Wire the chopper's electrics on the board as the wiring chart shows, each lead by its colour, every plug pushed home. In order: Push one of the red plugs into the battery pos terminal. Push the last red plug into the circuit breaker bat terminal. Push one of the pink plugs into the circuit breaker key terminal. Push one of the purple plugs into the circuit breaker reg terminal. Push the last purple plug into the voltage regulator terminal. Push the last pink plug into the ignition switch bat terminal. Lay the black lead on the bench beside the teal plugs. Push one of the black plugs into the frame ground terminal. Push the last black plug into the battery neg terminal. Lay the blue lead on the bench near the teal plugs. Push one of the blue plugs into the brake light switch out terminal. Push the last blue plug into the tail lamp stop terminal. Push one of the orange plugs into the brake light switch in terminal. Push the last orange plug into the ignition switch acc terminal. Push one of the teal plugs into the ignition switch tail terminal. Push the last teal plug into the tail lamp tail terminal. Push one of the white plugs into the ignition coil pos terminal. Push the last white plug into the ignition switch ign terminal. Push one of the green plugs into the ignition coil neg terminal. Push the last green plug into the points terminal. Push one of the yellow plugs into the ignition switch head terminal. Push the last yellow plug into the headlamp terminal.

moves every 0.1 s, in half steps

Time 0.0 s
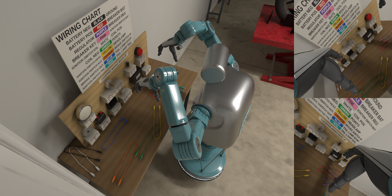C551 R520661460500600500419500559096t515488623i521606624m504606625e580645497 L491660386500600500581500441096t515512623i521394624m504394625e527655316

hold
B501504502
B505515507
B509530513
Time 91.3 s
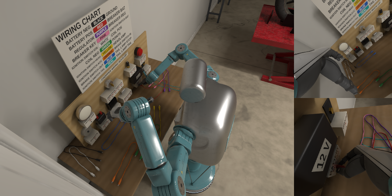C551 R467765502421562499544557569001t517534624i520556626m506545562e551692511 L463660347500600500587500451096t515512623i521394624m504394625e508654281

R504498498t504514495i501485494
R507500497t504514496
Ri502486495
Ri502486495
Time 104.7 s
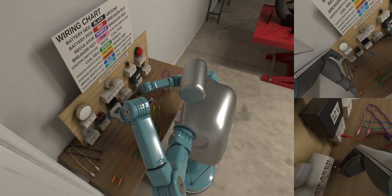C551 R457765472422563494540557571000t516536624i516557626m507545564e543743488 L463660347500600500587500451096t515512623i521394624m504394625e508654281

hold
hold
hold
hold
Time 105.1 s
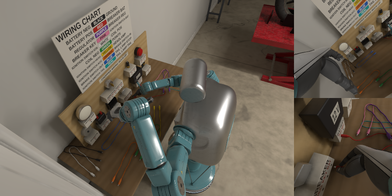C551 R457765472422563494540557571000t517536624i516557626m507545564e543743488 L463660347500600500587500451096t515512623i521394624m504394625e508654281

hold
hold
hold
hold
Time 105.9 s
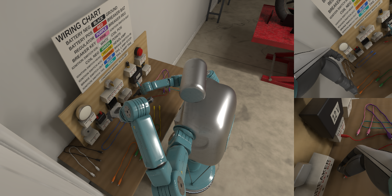C551 R457765472422563494540557571000t517540623i517552624m507545564e543743488 L463660347500600500587500451096t515512623i521394624m504394625e508654281

Rt499500501i500499501m499498511
Rt499501501
Rt499502501
Rt499500500m500501502
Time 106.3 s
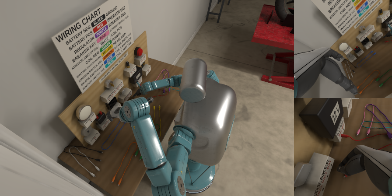C551 R457765472422563494540557571000t516540625i516552626m506543574e543743488 L463660347500600500587500451096t515512623i521394624m504394625e508654281

Rt500506497i502491497m500501499
Rt500504498i501495498
Rt499491502i499513503
Rt499471503i498530503
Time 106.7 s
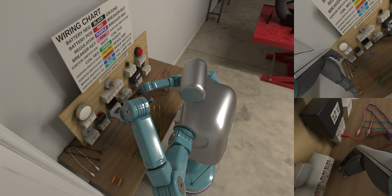C551 R457765472422563494540557571000t516539624i517554626m506544573e543743488 L463660347500600500587500451096t515512623i521394624m504394625e508654281

Rt500461502i498548499m500500501
Rt501462498i500537497
Rt500473496
Ri500510497
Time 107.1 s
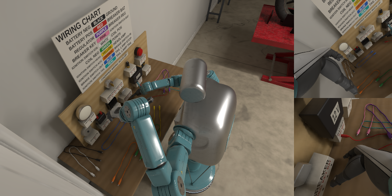C551 R457765472422563494540557571062t516495625i516600625m506544574e543743488 L463660347500600500587500451096t515512623i521394624m504394625e508654281

hold
hold
hold
R503500499501494498500t500506501i500498500
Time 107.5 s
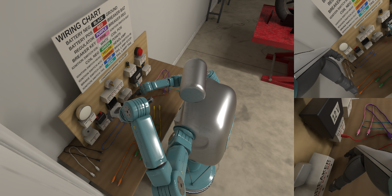C551 R457765472422563494540557571071t515488623i515606624m506544574e543743488 L463660347500600500587500451096t515512623i521394624m504394625e508654281

R506500499502488497500t500512502i500493502e507488519
R511500497505482496500t500514500i500488501e509476531
R513500494508476495500t500512495i500485497e513470536
R514498492508470495500t500510490i500488494e514468537
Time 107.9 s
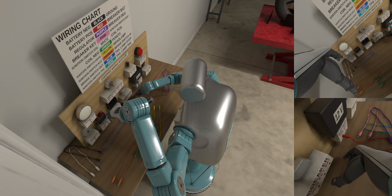C551 R459765471425565486532553578049t515504623i515591625m506544574e545739493 L463660347500600500587500451096t515512623i521394624m504394625e508654281

R514498492507468493500t501512484i500489486e513464539
R516498493508466491500t501510487i501489486e511464535
R512498496510466492500t501512492i501490490
R509498496509468494500t500510497i501490496
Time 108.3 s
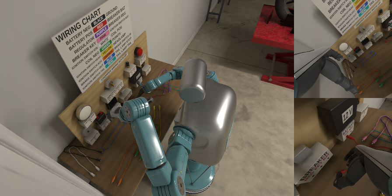C551 R462765469434570474515547587027t517518607i516576609m506544574e547732500 L463660347500600500587500451096t515512623i521394624m504394625e508654281

R508500498509468494500t500505499i501494499
R506502499512468496500i501495500
R503502502515470498500i500496500
R503502499521472501500i500497500
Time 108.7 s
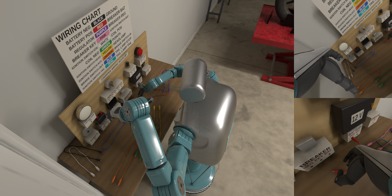C551 R463765469443575466496538592018t517523607i517568608m506544574e550729503 L463660347500600500587500451096t515512623i521394624m504394625e508654281

R503504499523474505500t501503500
R501506498523476505500t500501499i500498499
R501508498523476505500t500503499i501496498m500500499
R503510499525476506500t500499500i500499500m500499500
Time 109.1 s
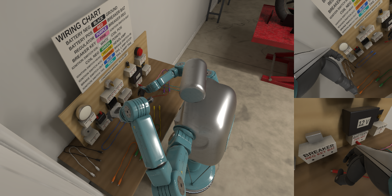C551 R464767468447579469477522595015t517525606i517566607m506544574e552728505 L463660347500600500587500451096t515512623i521394624m504394625e508654281

R503512499524476508500t500503499i500498499m500500499
R503512499522478507500t500501501i499502501m500500501
R501510498518480504500
R501508498514484504500i500502501
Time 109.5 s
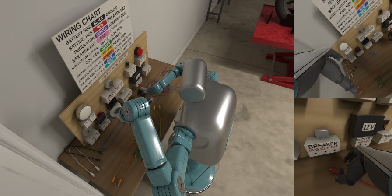C551 R465769468448581473461505592013t517527606i517566608m506543574e554728506 L463660347500600500587500451096t515512623i521394624m504394625e508654281

R500506500511488502500
R498504499506494501500
hold
hold
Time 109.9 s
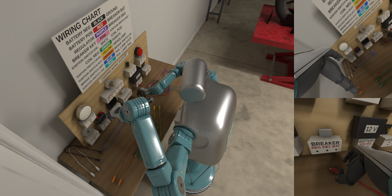C551 R464770468448582475456500590014t517527607i518567608m506544574e554728507 L463660347500600500587500451096t515512623i521394624m504394625e508654281

hold
R497502498
R493506496
R490510494500502500500
R486510492e480500490
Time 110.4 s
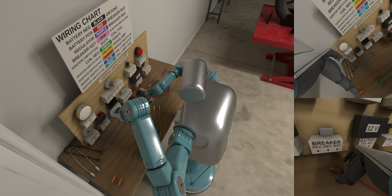C551 R463771468448582475457500590014t517527607i518567608m506544574e553729506 L463660347500600500587500451096t515512623i521394624m504394625e508654281

R483512489500504500500
R482514491500504500500e475492487
R485518493500504500500e476488490
R487518494500504500500e478486491
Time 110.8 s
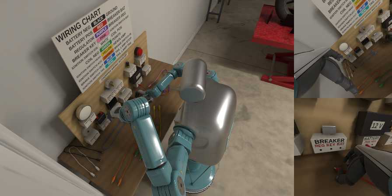C551 R460774466447582477459500591014t517527607i518567608m506544574e548727503 L463660347500600500587500451096t515512623i521394624m504394625e508654281

R490524494500504500500e479490492
R492524497500504500500e481488493
R497524498e486490496
R498520499e490490496
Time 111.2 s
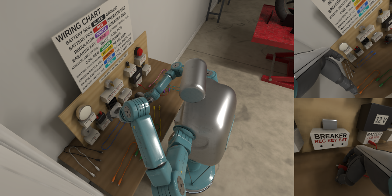C551 R458779465447582478461500592014t517527607i518567608m506544574e544725502 L463660347500600500587500451096t515512623i521394624m504394625e508654281

R500516500
R500512500e494492499
hold
hold
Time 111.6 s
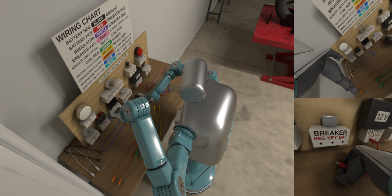C551 R458781465447582478461500592014t517527607i518567608m506543573e543724501 L463660347500600500587500451096t515512623i521394624m504394625e508654281

hold
Rt500505500i500495500
hold
Ri500495500
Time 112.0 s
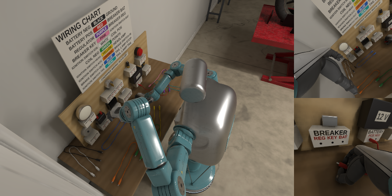C551 R458781465447582478461500592008t517530607i518564608m506543573e543723501 L463660347500600500587500451096t515512623i521394624m504394625e508654281

Ri501495500
Ri501495500
Rt501502500i501495500
Rt500503500i500495500
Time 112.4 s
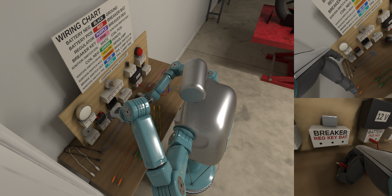C551 R458781465447582478461500592004t517532607i519558608m506543573e543723501 L463660347500600500587500451096t515512623i521394624m504394625e508654281

Ri500499500
Rt500501498i500498498m500500501
Rt501503498i501496497m500500498
Rt501504497i501494496m500500497
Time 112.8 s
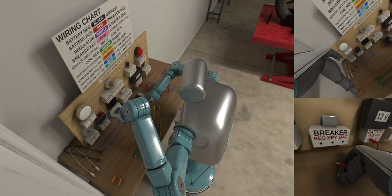C551 R458781465447582478461500592003t517533606i518558608m506543573e543724501 L463660347500600500587500451096t515512623i521394624m504394625e508654281

R501504498m500500497
Rt500505498i501494498m500500497
Rm500500497
Ri501495498m500500497
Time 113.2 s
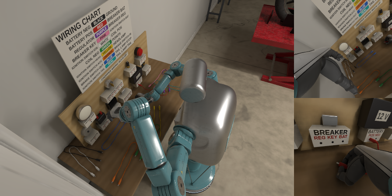C551 R458782465447582478461500592001t518534606i519556608m506544568e543724501 L463660347500600500587500451096t515512623i521394624m504394625e508654281

Rm500500497
Rm500500497
Ri501494498
Rm500501498
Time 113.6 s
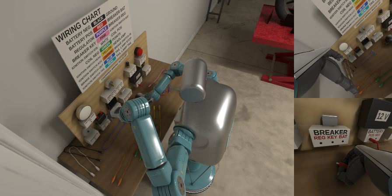C551 R458781465447582478461500592001t518534606i519556608m506544564e543724501 L463660347500600500587500451096t515512623i521394624m504394625e508654281

hold
hold
hold
hold
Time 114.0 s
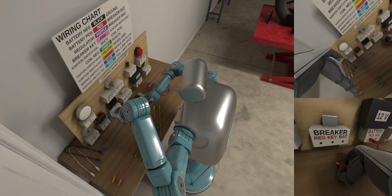C551 R458781465447582478461500592002t518534606i519556608m506545563e543724501 L463660347500600500587500451096t515512623i521394624m504394625e508654281

R500492500
R503482499
R502472501494504499500t500504498i501495497
R502470501488508497500t500502499i501497498
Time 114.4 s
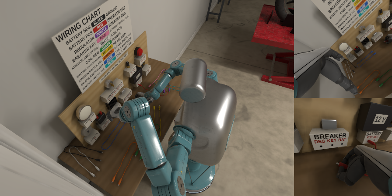C551 R458777465447582476463503593002t518534606i519556608m506545563e543722502 L463660347500600500587500451096t515512623i521394624m504394625e508654281

R500472504480512495500t500501499i500497498m500500501
R500480504474514493500m500500502
R499484502471516494500m500500503
R501488503471516494500
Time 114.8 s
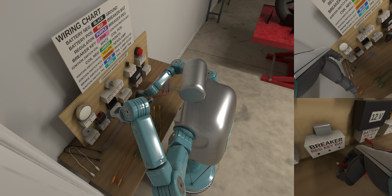C551 R458773465448579468472520594002t518534607i518557608m506544565e544720504 L463660347500600500587500451096t515512623i521394624m504394625e508654281

R500492504471516494500
R499494506472516492500
R500494504472516492500
R500494504473516495500
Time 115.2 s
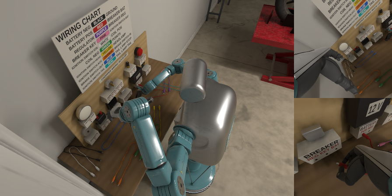C551 R458772466447573457486543589002t518534606i518557608m506544566e546720505 L463660347500600500587500451096t515512623i521394624m504394625e508654281

R500496504477520495500
R500494504480522495500
R498494503487526494500
R497494505492532495500
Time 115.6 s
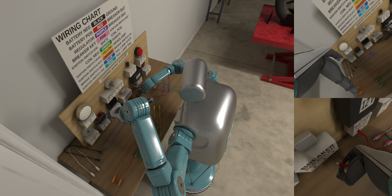C551 R458770467442570458504554584002t518534606i518557608m506544566e546721504 L463660347500600500587500451096t515512623i521394624m504394625e508654281

R495494504494534494500
R493494507496532495500
R490494508496532495500
R489496510496532495500
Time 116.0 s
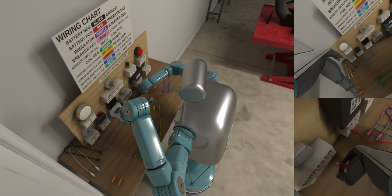C551 R456769469436571470526557578002t518534606i518557608m506544566e541721501 L463660347500600500587500451096t515512623i521394624m504394625e508654281

R488498509496530495500
R490498508498528496500
R491498506498522496500
R493498503499516497500
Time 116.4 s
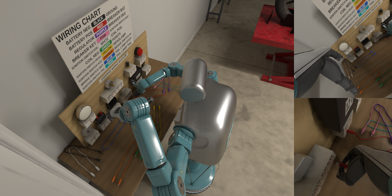C551 R454769471434572480541557571002t518534606i518557608m506544566e537721497 L463660347500600500587500451096t515512623i521394624m504394625e508654281

R496498502
R499498502500502500500
hold
hold
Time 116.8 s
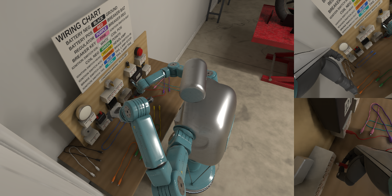C551 R454768471433572482543557570002t518534606i518557608m506544566e536721497 L463660347500600500587500451096t515512623i521394624m504394625e508654281

hold
hold
hold
hold
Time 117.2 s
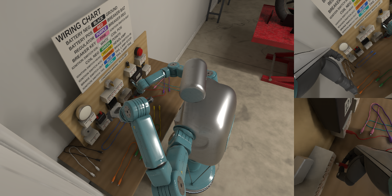C551 R454769471433572482543557570002t518534606i518557608m506544566e536721497 L463660347500600500587500451096t515512623i521394624m504394625e508654281

hold
hold
hold
hold
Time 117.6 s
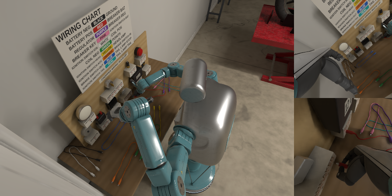C551 R454769471433572482543557570002t518534606i518557608m506544566e536721497 L463660347500600500587500451096t515512623i521394624m504394625e508654281

hold
hold
hold
hold
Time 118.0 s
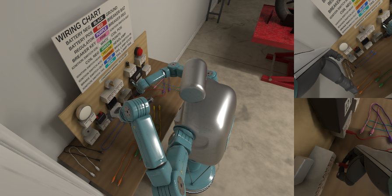C551 R454769471433572482543557570002t518534606i518557608m506544566e536721497 L463660347500600500587500451096t515512623i521394624m504394625e508654281

hold
hold
hold
hold
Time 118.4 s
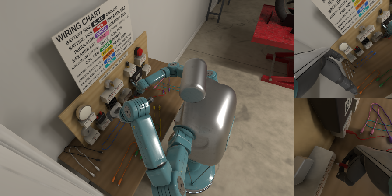C551 R454769471433572482543557570002t518534606i518557608m506544566e536721497 L463660347500600500587500451096t515512623i521394624m504394625e508654281

R497502501498502499500t499502499i501496498
R493502503t499503498i501495497m500500499
R491502504498502499500t500504498i501494497m500500498
R491502504500504500500
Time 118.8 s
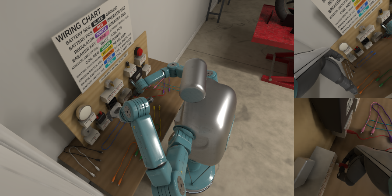C551 R452769472434572482544558569002t517534606i518557608m506545565e536721496 L463660347500600500587500451096t515512623i521394624m504394625e508654281

R493500503m500500498
R493498503501502498500
hold
hold
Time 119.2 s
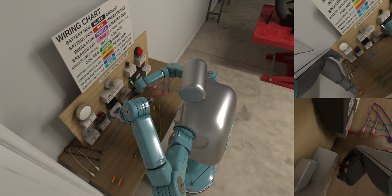C551 R451769472434573483546557568002t517534606i519557608m506544563e534721495 L463660347500600500587500451096t515512623i521394624m504394625e508654281

hold
hold
hold
hold
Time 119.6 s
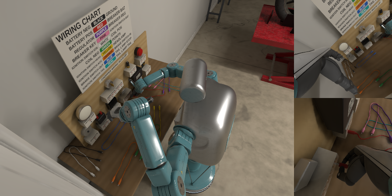C551 R451769472434573483545557568002t517534606i519557608m506544563e534721495 L463660347500600500587500451096t515512623i521394624m504394625e508654281

hold
hold
hold
hold
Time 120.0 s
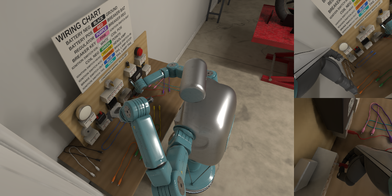C551 R451769472434573483546557568002t517534606i519557608m506544563e534721495 L463660347500600500587500451096t515512623i521394624m504394625e508654281

hold
hold
hold
hold
hold
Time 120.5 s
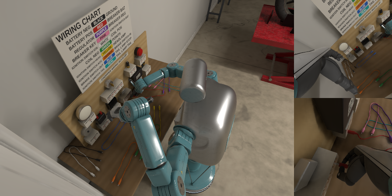C551 R451769472434573483546557568002t517534606i519557608m506544563e534721495 L463660347500600500587500451096t515512623i521394624m504394625e508654281

hold
hold
hold
hold
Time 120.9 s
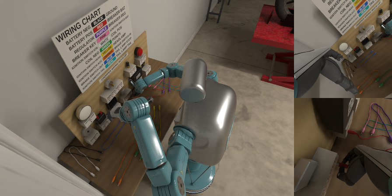C551 R451769472434573483546557568002t517534606i519557608m506544563e534721495 L463660347500600500587500451096t515512623i521394624m504394625e508654281

hold
hold
hold
hold
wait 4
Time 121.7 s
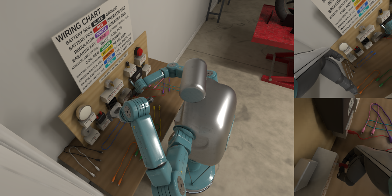C551 R451769472434573483546557568002t517534606i519557608m506544563e534721495 L463660347500600500587500451096t515512623i521394624m504394625e508654281

hold
hold
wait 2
R500500500498502499500
R502500501498508499500t501505497m500501499
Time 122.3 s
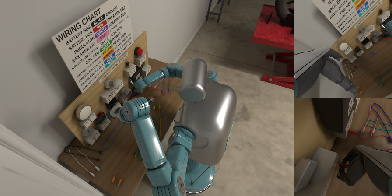C551 R451769472434573483546557568002t517534606i519557608m506544563e534721495 L463660347500600500587500451096t515512623i521394624m504394625e508654281

R502500501500512500500
R499500502
R494500501500504500500
R493500503
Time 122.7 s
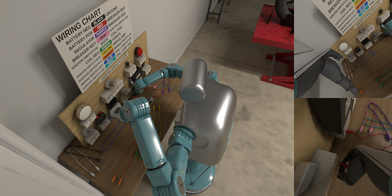C551 R451769473433573487550557565002t517534606i518557608m506545562e533721494 L463660347500600500587500451096t515512623i521394624m504394625e508654281

R493502503
Ri501493497
Rt502506497i502492496
R499500502t502507496i502491495
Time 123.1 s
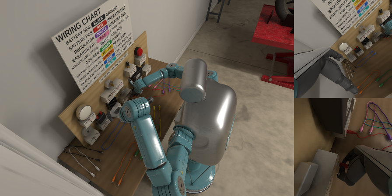C551 R450769473433573487550557565001t517535606i518557608m506545562e533721493 L463660347500600500587500451096t515512623i521394624m504394625e508654281

Rt502509496i502490494
Rt502510495i501489494
Rt502513493i502487492
R496500502t503514493i503486492
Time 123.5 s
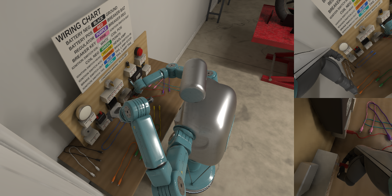C551 R450769473433573487550557565001t516535606i519556607m506545562e533721494 L463660347500600500587500451096t515512623i521394624m504394625e508654281

R492500505
R490500505
R489500507
R489498507
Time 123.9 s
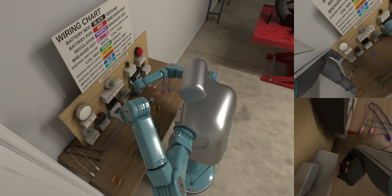C551 R450769473433573487550557565001t516535605i519556607m506545562e533721493 L463660347500600500587500451096t515512623i521394624m504394625e508654281

R488498509
hold
hold
hold
hold
